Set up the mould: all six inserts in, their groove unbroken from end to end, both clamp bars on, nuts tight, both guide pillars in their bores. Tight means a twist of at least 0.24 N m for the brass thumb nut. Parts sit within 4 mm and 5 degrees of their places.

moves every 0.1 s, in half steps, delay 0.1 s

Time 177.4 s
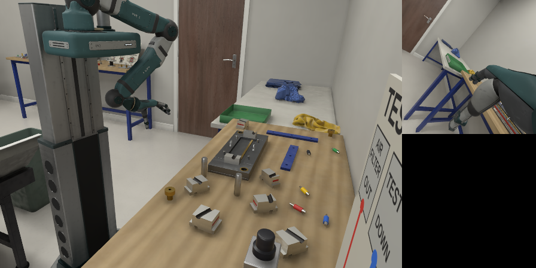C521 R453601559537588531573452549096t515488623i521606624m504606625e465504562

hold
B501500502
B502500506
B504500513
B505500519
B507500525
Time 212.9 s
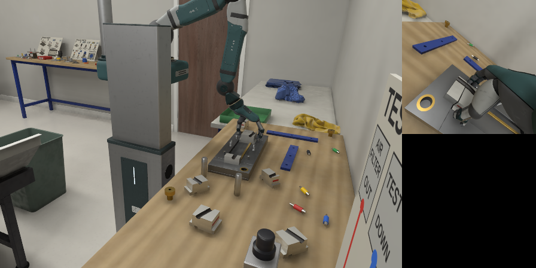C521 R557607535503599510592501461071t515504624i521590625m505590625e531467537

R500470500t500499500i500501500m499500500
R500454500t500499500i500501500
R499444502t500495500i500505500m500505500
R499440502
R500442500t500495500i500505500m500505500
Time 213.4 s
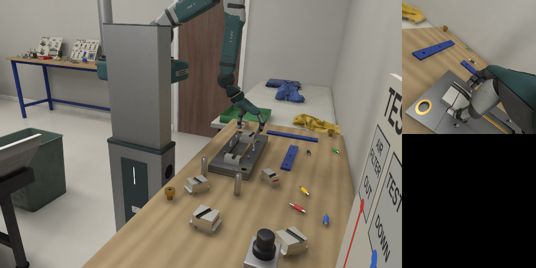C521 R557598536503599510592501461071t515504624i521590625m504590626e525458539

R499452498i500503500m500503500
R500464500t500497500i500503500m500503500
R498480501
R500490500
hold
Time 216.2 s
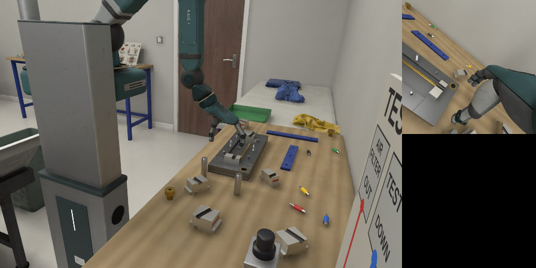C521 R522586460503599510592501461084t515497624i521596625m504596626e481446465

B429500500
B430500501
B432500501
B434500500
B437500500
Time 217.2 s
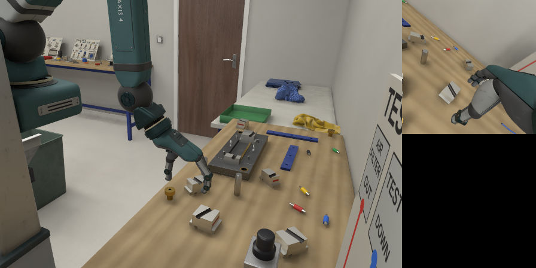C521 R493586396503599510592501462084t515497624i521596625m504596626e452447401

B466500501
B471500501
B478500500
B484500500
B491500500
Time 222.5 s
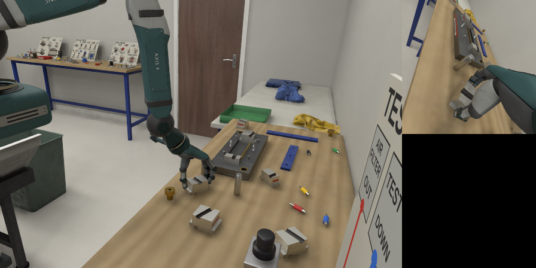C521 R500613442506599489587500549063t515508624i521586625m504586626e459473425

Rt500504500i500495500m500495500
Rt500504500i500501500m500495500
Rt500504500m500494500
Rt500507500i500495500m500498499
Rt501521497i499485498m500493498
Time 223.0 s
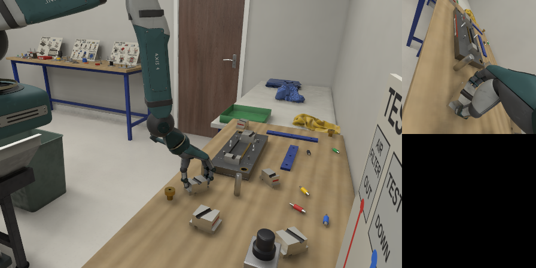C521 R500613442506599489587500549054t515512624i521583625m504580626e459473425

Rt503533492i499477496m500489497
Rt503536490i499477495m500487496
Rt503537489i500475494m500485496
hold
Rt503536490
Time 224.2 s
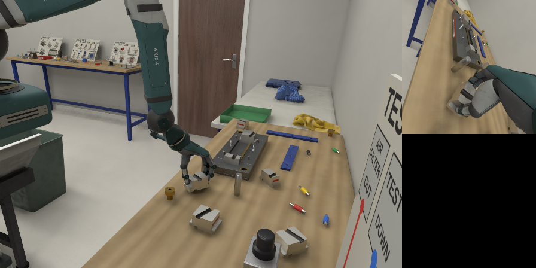C521 R500609442506599489587500549050t515515624i522579625m504579625e458470424

R500434500
R500434500
R500434500
R500436500
R500448500
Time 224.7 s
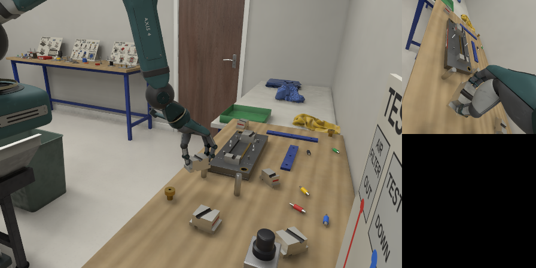C521 R500591442506599489587500549050t515515624i522579625m504579625e450456421

R500464500
R500480500
hold
hold
hold
B501500500
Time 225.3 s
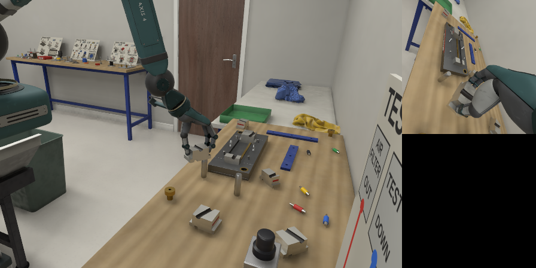C521 R500584442506599489587500549050t515515624i522579625m504579625e445449419

B506500500
B513500500
R501500504 B521500500
B528500500
B535500500
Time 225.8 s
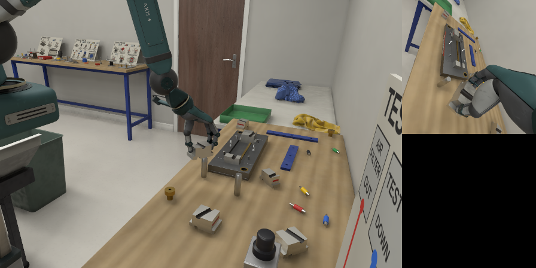C521 R503584448506599489587500549050t515515624i522579625m504579625e447449424

B541500500
B547500500
B553500500
B557500500
B561500500
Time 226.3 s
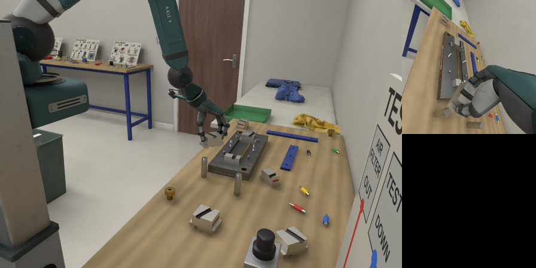C521 R513584471506599489587500549050t515515624i522579625m504579625e456449446

B564500500
B567500500
B570500500
B571500500
B572500499
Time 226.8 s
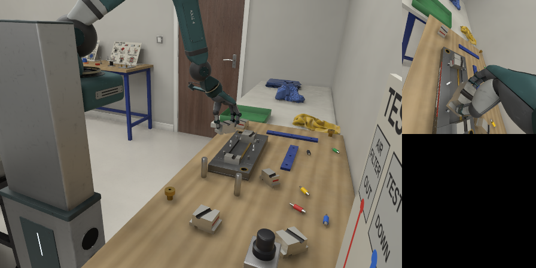C521 R529584504506599489587500549050t515515624i522579625m504579625e471449478

B571500499
B570500500
Rt502537490m501486497 B569500500
B567500500
B563500500
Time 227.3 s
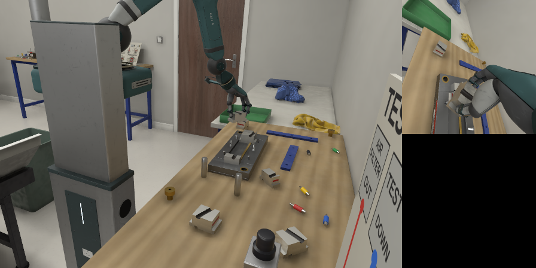C521 R545585540506599489587500549050t515515624i522579625m505580625e487449514

B559500500
B555500500
B550500500
B544500500
B539500500
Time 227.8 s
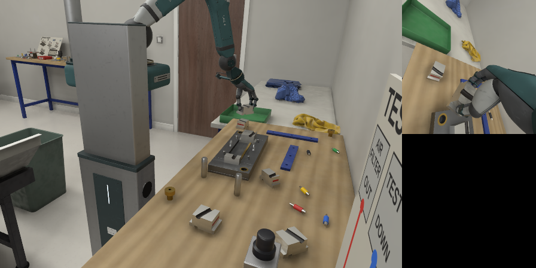C521 R557585567506599489587500549050t515515624i522579625m505580625e500449543

B532500500
B525500500
B518500500
B511500500
hold
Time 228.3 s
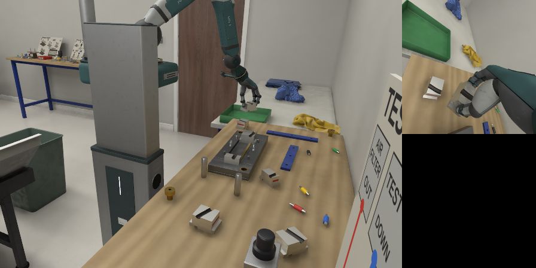C521 R563585581506599489587500549050t515515624i522579625m505580625e507449558

Rt504537489
hold
hold
hold
R498498492503506503500
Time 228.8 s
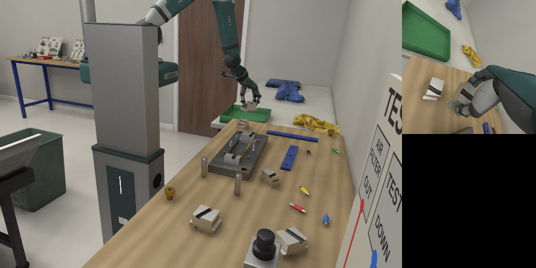C521 R563585581506599489587500549050t515515624i522579625m505580625e507449559

R498496484506514507500
R496494476509522512500
R494494470510528516500
R494494469510530516500
R493494467512532513500
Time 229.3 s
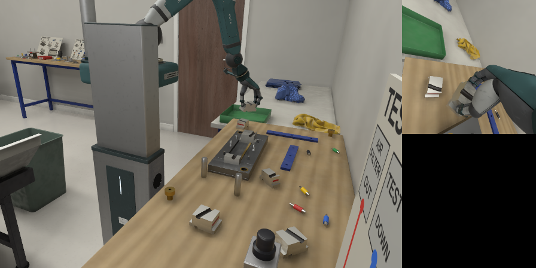C521 R562584576495600496595506532050t515515624i522579625m505580625e507448556

R493496467512532513500
R493496465510532514500
R491496467510532514500
R491496467510532514500
R491498467510532514500
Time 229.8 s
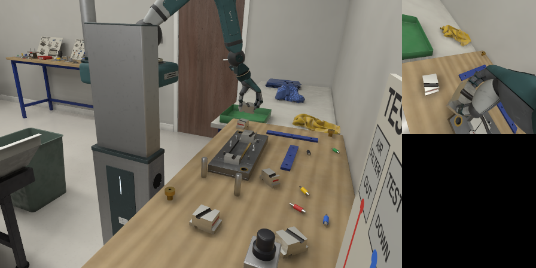C521 R559583568483598510598517503050t515515624i522579625m505580625e506446551

R491498467510534514500
R491498467508534514500
R491498467507532513500
R492498469507532513500
R491498467507534513500
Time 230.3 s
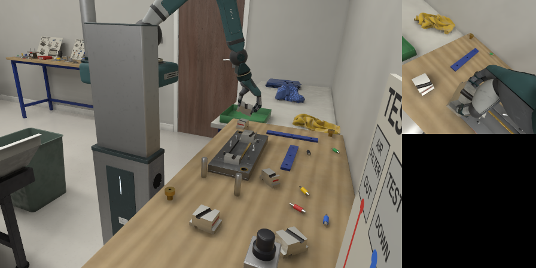C521 R556583560476594526592530475050t515515624i522579625m505580625e506445546

R489498468507534511500
R489498468507534511500
R490498470507534513500
R492500469506534513500
R492500469505532511500t505537489i498475494
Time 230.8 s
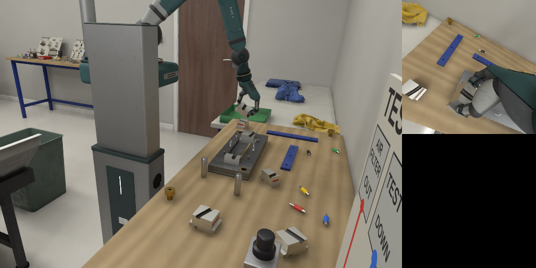C521 R553582553477589540575543449050t515515624i522579625m505580625e505444541

R492498469505534511500
R490498472505534511500
R490498472505534511500
R492500471505534511500
R494500470505534511500
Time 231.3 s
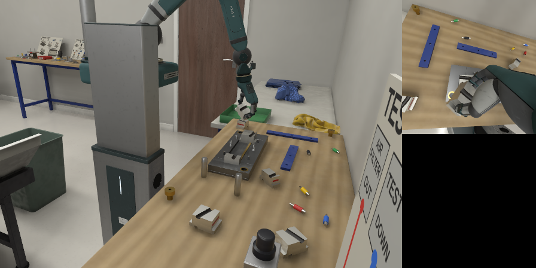C521 R551582545483584552550553431050t517515624i521579625m505579625e505443537

R494500470503534512500
R494500470503534512500
R495500472503534512500t501537489
R495500474503534512500
R497498474503534510500
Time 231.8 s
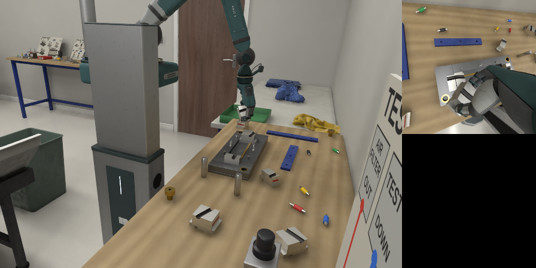C521 R550582538492581559519559422050t517515624i521579625m505579625e506444533

R497498472501534510500
R495500472501534512500
R495500474501534512500
R495500474501534510500
R496502476499534511500
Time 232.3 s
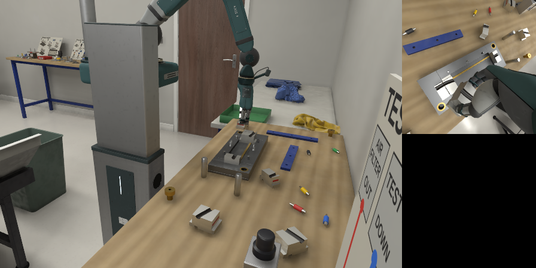C521 R550582530504580560487560421050t516515624i521579625m505579625e506445529

R496504476499534513500
R496502476499534513500
R495502474499532511500
R493504475499532511500
R495504474497534513500
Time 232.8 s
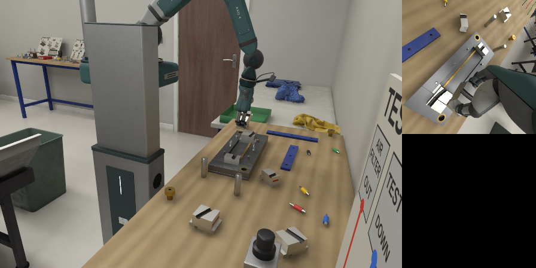C521 R549584523514581557456556430050t516515624i521579625m505579625e508447525

R493504475497534513500
R493504475497532511500
R491504475497532511500t501537489i500475495
R491504475497532513500
R493504475495530514500
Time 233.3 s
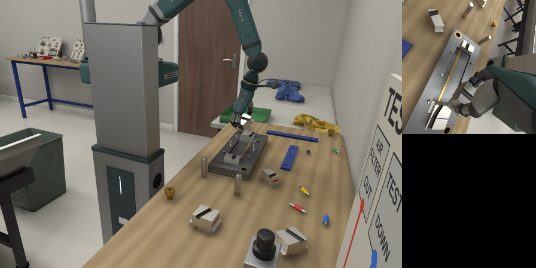C521 R547585516521585549430548447050t516515624i521579625m505580626e509450521

R494506477495530514500
R494506477495530512500
R492506477495530512500
R492506477495530514500
R490506478493530514500
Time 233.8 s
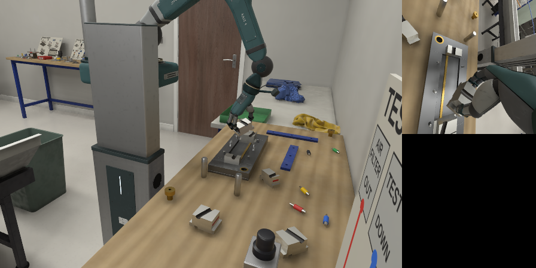C521 R545587508523589539412536469050t515515624i522579625m505580626e511454516

R492506477493528512500
R492508479493526512500
R492506479493526512500
R490508478493526514500
R490508478493526514500
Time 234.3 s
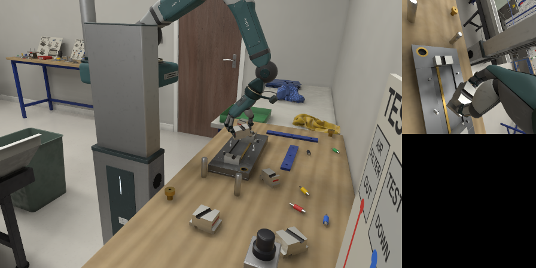C521 R542590502521594527403524492050t515515624i522579625m505580626e513458512

R492508477493526512500
R492508479493524512500
R491508482493524512500
R491508482493524512500
R491506482493522512500
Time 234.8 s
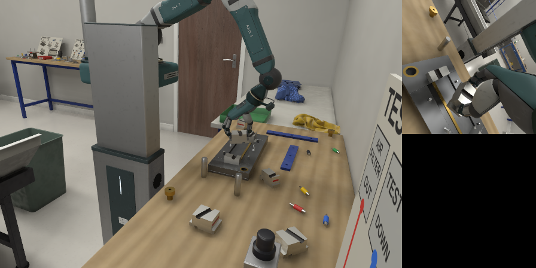C521 R540592495514598517402511514050t515515624i522579625m505580626e515463507

R491506482493522512500
R491506482493520512500
R491506482495520512500
R494504485494516510500
R495502491496512507500
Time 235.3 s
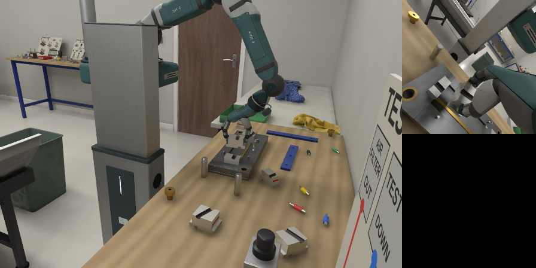C521 R537594490505599509406502533050t515515624i522579625m505580626e516469503

R497500495
R498498499501502502500
hold
R500500500t504537489
hold
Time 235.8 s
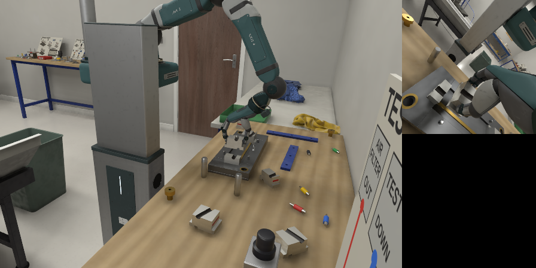C521 R536595488502600508407499537050t515515624i522579625m505580626e517470502

hold
R500498500
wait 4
R501500498
R500504494500502500500
R500508494
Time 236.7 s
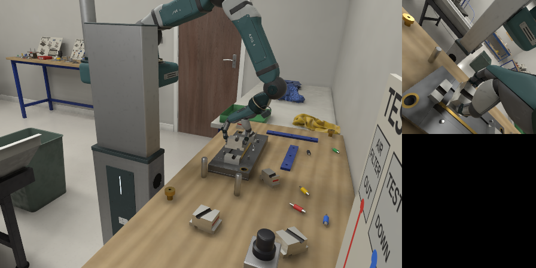C521 R536595488502600508407499537050t515515624i522579626m505580626e517471501

R502508493
R502508493499502498500
R502508493
R501508498
R500510500
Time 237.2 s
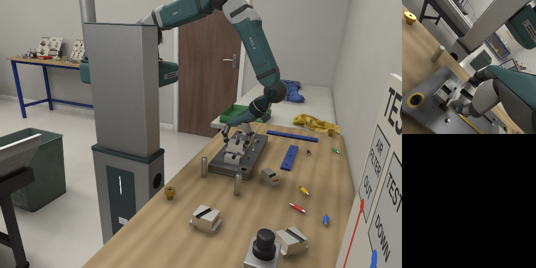C521 R537598486503600508408500538050t515515624i522579626m505580626e517473500

R500510500
R500508500
R500508500
R498510501
R498510501
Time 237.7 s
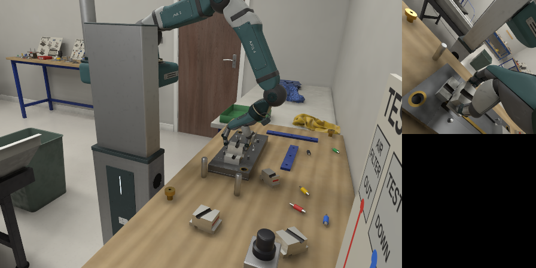C521 R537601486503600508408500538050t515515624i522579626m505580626e518476499

R500510500
R501510502
R501508502
hold
R500500500
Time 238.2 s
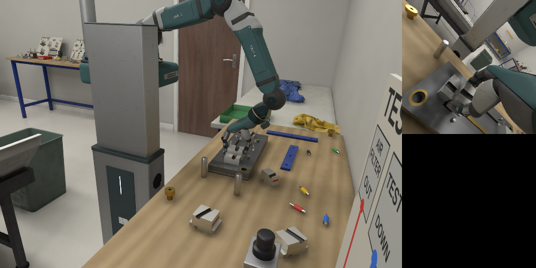C521 R537604486503600507408500538050t515515624i522579626m505580626e519478499

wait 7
R500500500
hold
R498502501
R498504501
R500504500
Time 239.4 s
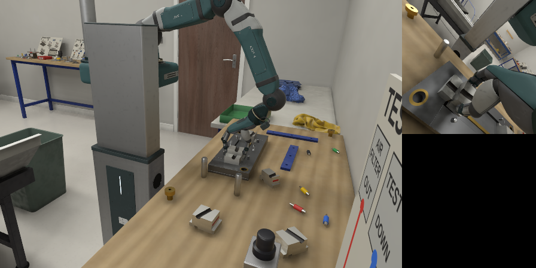C521 R537605486503600508408500538050t515515624i522579626m505580626e519478499

R500504500
R500502500
R500502500
R500504500
R500504500
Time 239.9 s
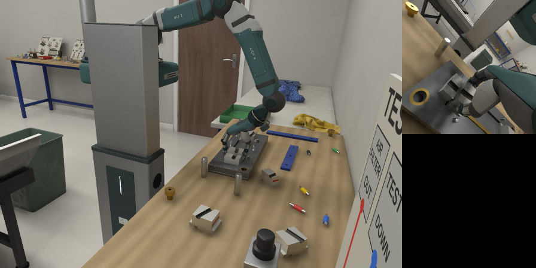C521 R537606486503600508408500538050t515515624i522579626m505580626e520480499

R500504500
R499502498
R498502499
R497502497502500499500
hold
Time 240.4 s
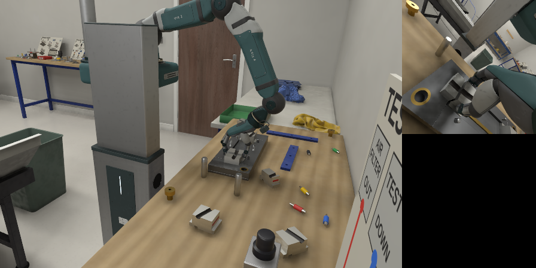C521 R537607486503600508408500538050t515515624i522579626m505580626e520481498

R499502498
hold
hold
hold
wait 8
R499500502t502523495i499485497m500491498
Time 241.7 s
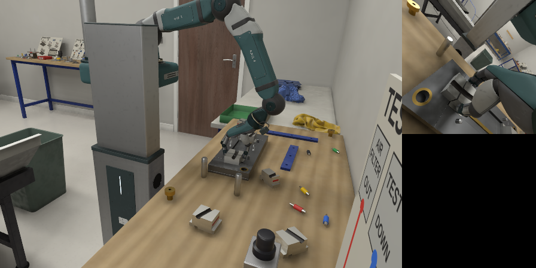C521 R537608485503600508408500538050t515515624i522579626m505580626e520481498

Rt500504500i500497500m500498500
Rt500498500i500502500m500502500
Rt500497500i500504500m500504500
Rt500492500i500508500m500508500
Rt500490500i500510500m500510500
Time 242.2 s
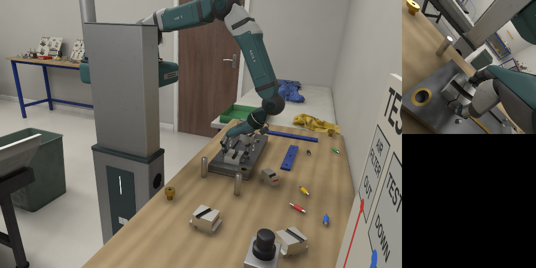C521 R536608486503600508408500538056t516511624i522582626m505582626e520481498

R500500500t500494500i500504500m499510500
Rt500499500m499510499
R497496503t500502500m499510499
R497484503m499510499
R497468503t499500500i499501500m499512500
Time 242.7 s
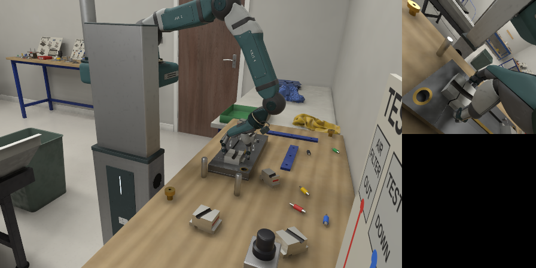C521 R537607485503600508408500538069t516505625i522588626m504589625e520481498

R500452500m499506500
R501442498t500495500i500505500m500500501
R499438498m501496501
R498444501t500494500i500506500m501498501
R500456500
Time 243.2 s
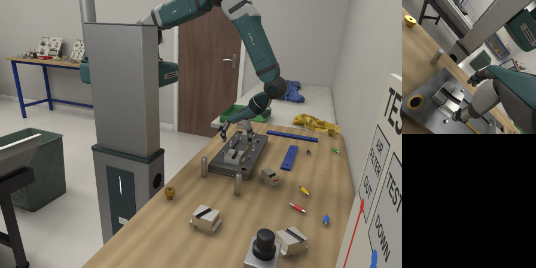C521 R536593485504600508408500538078t515501625i521593626m504595626e516471500

R500470500m500501500
R500482500
R500492500
R500496500
hold
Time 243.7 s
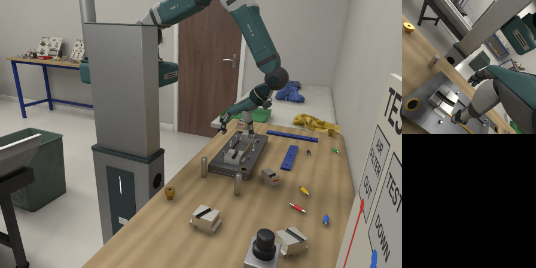C521 R536587485503600508408500538083t515498625i521596626m504596626e513465501

hold
hold
R500498500
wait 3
B495500500
B485500500
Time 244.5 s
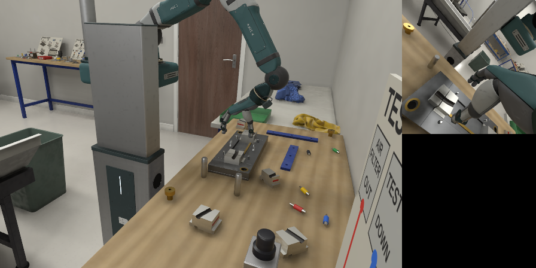C521 R536586485503600508408500538083t515498625i521596626m504596626e513465501

R499500498 B473500500
B462500500
B452500499
B445500499
B440500500
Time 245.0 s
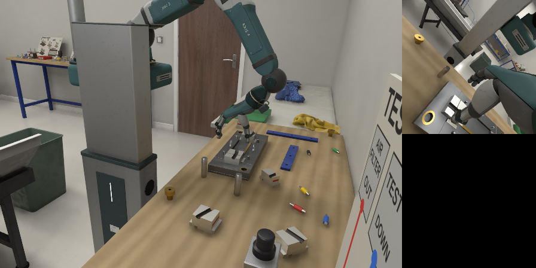C521 R530586471503600508408500538083t515498625i521596626m504596626e507465486

B437500500
B436500500
B438500499
B443500499
B451500500
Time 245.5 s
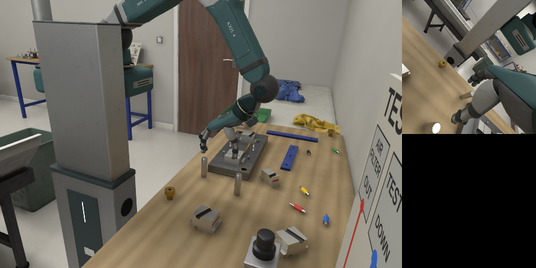C521 R515586439503600508408500539083t515498625i521596626m504596626e493465455

B460500500
B471500500
B482500500
hold
hold
